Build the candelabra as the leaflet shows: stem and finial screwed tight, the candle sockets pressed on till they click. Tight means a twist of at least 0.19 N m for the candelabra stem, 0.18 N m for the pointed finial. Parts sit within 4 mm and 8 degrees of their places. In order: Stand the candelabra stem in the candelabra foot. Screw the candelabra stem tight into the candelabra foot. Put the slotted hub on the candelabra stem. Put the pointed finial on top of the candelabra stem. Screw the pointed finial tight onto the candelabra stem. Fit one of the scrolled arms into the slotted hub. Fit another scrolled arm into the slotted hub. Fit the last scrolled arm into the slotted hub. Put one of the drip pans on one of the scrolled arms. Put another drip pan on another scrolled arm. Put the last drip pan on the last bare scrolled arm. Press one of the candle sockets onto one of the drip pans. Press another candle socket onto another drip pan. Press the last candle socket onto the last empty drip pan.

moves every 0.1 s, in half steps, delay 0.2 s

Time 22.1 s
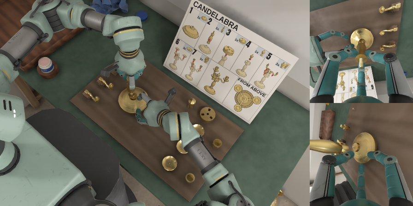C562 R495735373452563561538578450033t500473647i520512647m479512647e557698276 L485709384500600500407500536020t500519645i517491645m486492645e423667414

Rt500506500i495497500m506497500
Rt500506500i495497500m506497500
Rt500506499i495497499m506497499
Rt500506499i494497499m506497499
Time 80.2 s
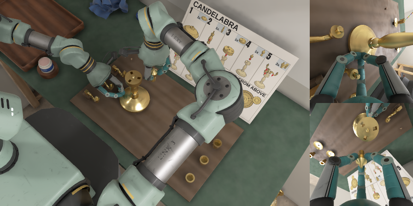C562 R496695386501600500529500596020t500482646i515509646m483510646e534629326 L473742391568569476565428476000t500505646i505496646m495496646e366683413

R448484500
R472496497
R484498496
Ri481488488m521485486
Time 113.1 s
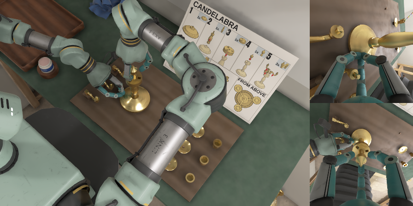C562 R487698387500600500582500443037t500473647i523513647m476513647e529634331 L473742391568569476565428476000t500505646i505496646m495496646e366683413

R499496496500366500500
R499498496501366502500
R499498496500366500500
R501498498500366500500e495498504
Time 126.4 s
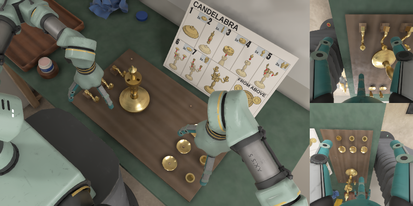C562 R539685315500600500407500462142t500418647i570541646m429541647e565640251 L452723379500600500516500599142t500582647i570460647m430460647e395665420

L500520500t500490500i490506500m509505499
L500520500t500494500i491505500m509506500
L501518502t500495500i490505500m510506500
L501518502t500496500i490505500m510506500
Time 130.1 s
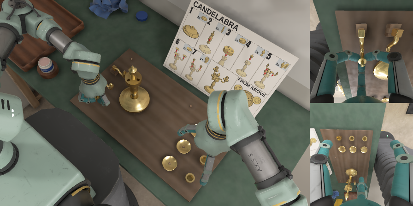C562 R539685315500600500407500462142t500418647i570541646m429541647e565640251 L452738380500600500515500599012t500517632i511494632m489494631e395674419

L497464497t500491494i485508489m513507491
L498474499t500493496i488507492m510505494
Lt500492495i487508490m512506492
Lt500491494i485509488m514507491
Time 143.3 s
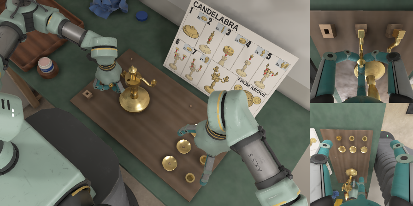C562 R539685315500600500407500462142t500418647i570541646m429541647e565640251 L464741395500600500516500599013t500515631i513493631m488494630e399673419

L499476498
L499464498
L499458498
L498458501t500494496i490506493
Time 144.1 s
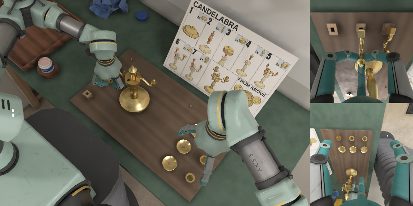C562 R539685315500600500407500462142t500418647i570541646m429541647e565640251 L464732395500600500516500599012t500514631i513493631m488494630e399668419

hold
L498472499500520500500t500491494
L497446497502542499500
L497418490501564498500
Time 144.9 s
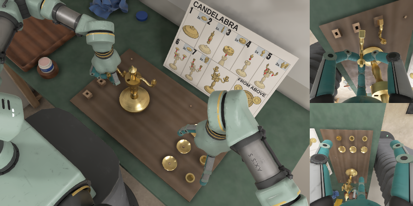C562 R539685315500600500407500462142t500418647i570541646m429541647e565640251 L465717393502600501557498582012t500514631i513494631m488494630e399655420

L503424458504586499500
L504430453504588499500
L504434449504588499500m511506493
L503444449506588498500
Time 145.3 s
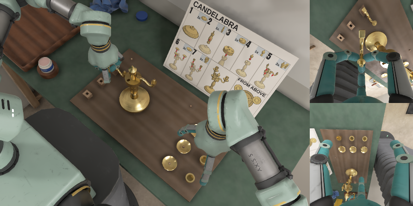C562 R539685315500600500407500462142t500418647i570541646m429541647e565640251 L465705387503600502587496549012t500514631i513494631m488494630e402644419

L504456453506586498500
L502476456506586500500
L503496460504582501500
L500514469504568501500
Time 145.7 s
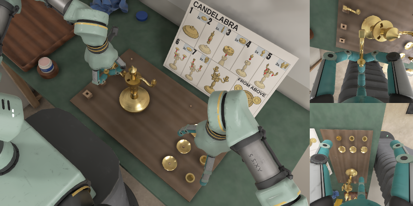C562 R539685315500600500407500462142t500418647i570541646m429541647e565640251 L466696379505600504600495499012t500514631i513494631m488494630e406635416

L499522482502550499500
L497518490502530499500
L497510497
L498504499499506498500
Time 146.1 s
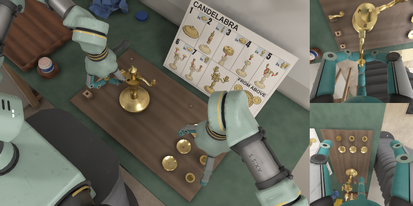C562 R539685315500600500407500462142t500418647i570541646m429541647e565640251 L467699374506600504592496461012t500514631i513494631m488494630e409636416

L498500499499502498500
hold
L498498499i487510489
hold
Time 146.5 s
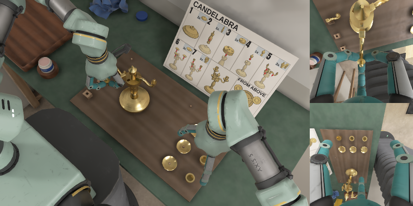C562 R539685315500600500407500462142t500418647i570541646m429541647e565640251 L467700374507600503590496457012t500514631i513494631m488494630e409636416

hold
hold
hold
hold
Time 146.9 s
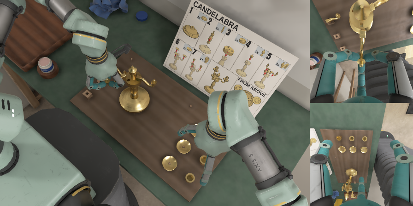C562 R539685315500600500407500462142t500418647i570541646m429541647e565640251 L467700374507600504590495457012t500514631i514494631m489494630e409636416

L504502505502498499500
L509508510
L511512511502498499500i486509488m510507493
L508512508502498499500
L503508503
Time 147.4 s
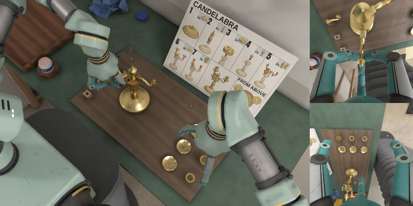C562 R539685315500600500407500462142t500418647i570541646m429541647e565640251 L469701375507600504591496458012t500514631i513494631m489494630e410637416

L500506500
L498506501500500500500
L498504501499500502500
L499504502
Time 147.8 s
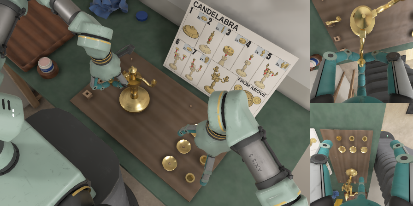C562 R539685315500600500407500462142t500418647i570541646m429541647e565640251 L469703376506600505591496458012t500514631i513494631m488494630e411638416

L500502500497500503500
L498502501499500502500
hold
hold
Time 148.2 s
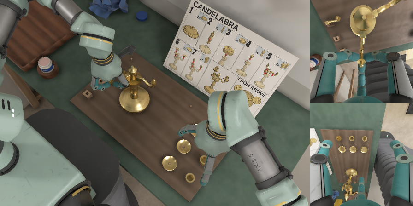C562 R539685315500600500407500462142t500418647i570541646m429541647e565640251 L470704376505600504591497458012t500514631i513494631m488494630e411639416

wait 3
L498500499499500502500
L498502499
L498504501497500505500
L498506501
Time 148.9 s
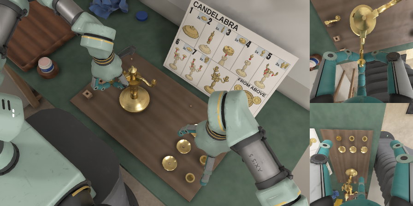C562 R539685315500600500407500462142t500418647i570541646m429541647e565640251 L470705376503600503591498458012t500514631i513494631m489494630e412639416

L498506501497500503500
L498508501
L498508501499500502500
hold
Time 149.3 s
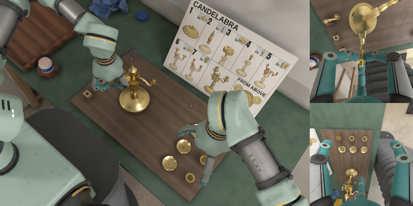C562 R539685315500600500407500462142t500418647i570541646m429541647e565640251 L470706376502600502591499458012t500514630i513494630m488494630e412640416

L501506502
L501504502
hold
hold
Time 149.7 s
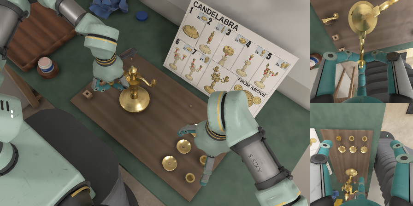C562 R539685315500600500407500462142t500418647i570541646m429541647e565640251 L470706376501600502591500458012t500514629i513494630m488494630e413640416

L499498498
L499492496499500498500
L499492496499500502500
L499496498495500505500
L498500499494500510500
L498502499494500508500
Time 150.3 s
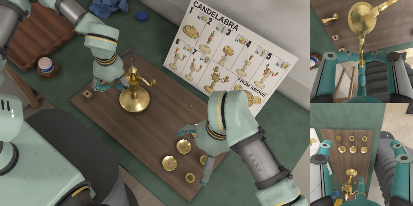C562 R539685315500600500407500462142t500418647i570541646m429541647e565640251 L470706376500600501591500458012t500514630i513494630m488494630e413639416

L495504497495500505500
hold
L494504500503500497500
L494502500506500492500t500490494i488510490
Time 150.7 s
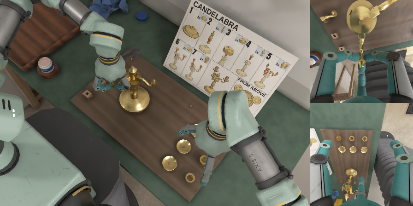C562 R539685315500600500407500462142t500418647i570541646m429541647e565640251 L470706375496600498591503459012t500514630i513494630m488494631e414640416

L493502498509500487500
L495502497507500488500
hold
hold
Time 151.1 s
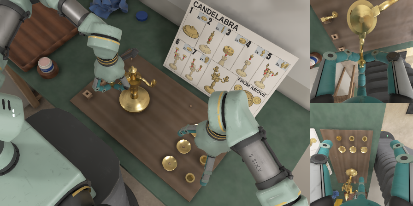C562 R539685315500600500407500462142t500418647i570541646m429541647e565640251 L470707375501600501591500459012t500514630i513494630m488494630e413640416

hold
L500496500
L502490501499500502500
L504490501495500505500
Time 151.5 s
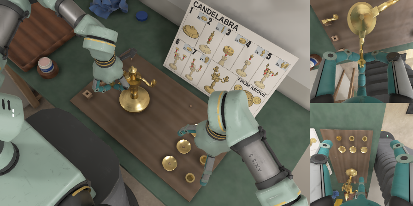C562 R539685315500600500407500462142t500418647i570541646m429541647e565640251 L470707375503600502591498459012t500514630i513494630m488495630e413640416

L504492501494500508500
L502498499494500510500
L500502500494500510500
L498504499
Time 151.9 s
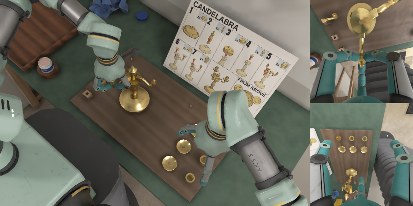C562 R539685315500600500407500462142t500418647i570541646m429541647e565640251 L471706375498600499591502459012t500514631i513494630m488494630e414640416

L498504499
L498504499503502495500
L498504501507500490500
L500502500509500487500
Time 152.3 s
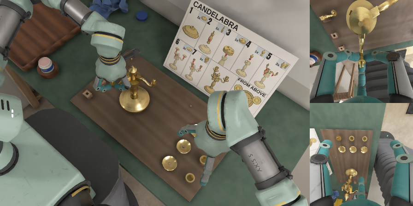C562 R539685315500600500407500462142t500418647i570541646m429541647e565640251 L470706375496600498591503459012t500514630i513494630m488494631e415640415

L500502500507500490500
L500500500504500493500
hold
hold
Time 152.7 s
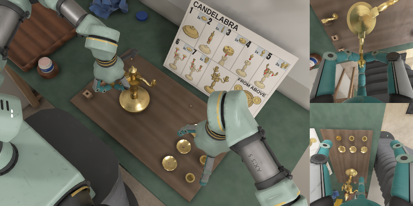C562 R539685315500600500407500462142t500418647i570541646m429541647e565640251 L470707375502600502591499459012t500514630i513494630m488494630e413640416

hold
L502498501497500505500
L505496503494500510500
L505494503491500513500
L504496501493500512500
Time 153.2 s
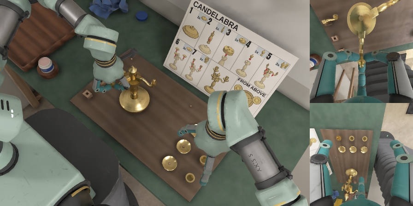C562 R539685315500600500407500462142t500418647i570541646m429541647e565640251 L470706375501600502591500459012t500514630i513494630m488494630e414640416

L503498503494500510500
L501500504496502507500
L501502502
L502504499
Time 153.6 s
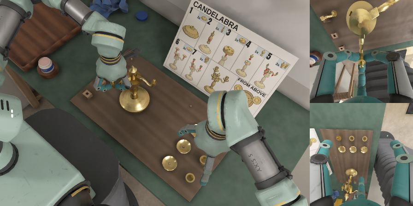C562 R539685315500600500407500462142t500418647i570541646m429541647e565640251 L471706376494600497591504459012t500514630i513494630m488494631e416640415

L500504500500500500500
L501502502501500498500t500490493i489510491m511507491
L501502502502500493500
L500502500506500490500
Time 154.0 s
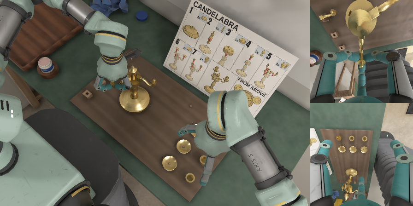C562 R539685315500600500407500462142t500418647i570541646m429541647e565640251 L471706375493600497591505458012t500514630i513494630m488494631e416640415

L502502499507500490500
L502500499507500490500
hold
L501500502503500495500
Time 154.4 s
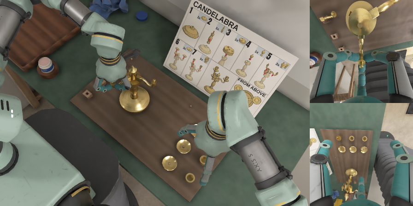C562 R539685315500600500407500462142t500418647i570541646m429541647e565640251 L471707375499600500591501458012t500514630i513494630m488494630e415640416

hold
hold
hold
Lt500495497i494506496m506503496
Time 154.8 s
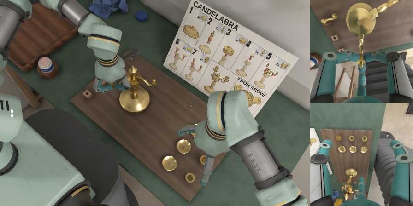C562 R539685315500600500407500462142t500418647i570541646m429541647e565640251 L471707375500600501591500458012t500514630i513494630m488494630e414640416

Lt500501500i499500500m501500500
Lt500502500i501500500m499500500
Lt500503500i502499500m498499500
Lt500503500i503499500m498499500
Lt500507500i507496500m494496500
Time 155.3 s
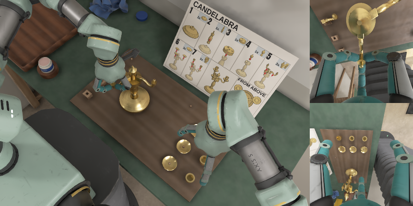C562 R539685315500600500407500462142t500418647i570541646m429541647e565640251 L471707376501600501591500458016t500516630i513493631m485493631e414640416

Lt500507501i507496501m493495501
Lt500506502m493494502
Lm497497502
Li501499501m500499501
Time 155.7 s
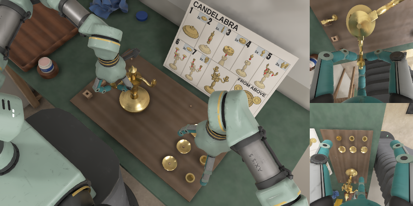C562 R539685315500600500407500462142t500418647i570541646m429541647e565640251 L471707376501600501591500458030t500523631i520489631m479489631e414640416

Li501499501
hold
L498486499
L498466499
L496442499500494500500
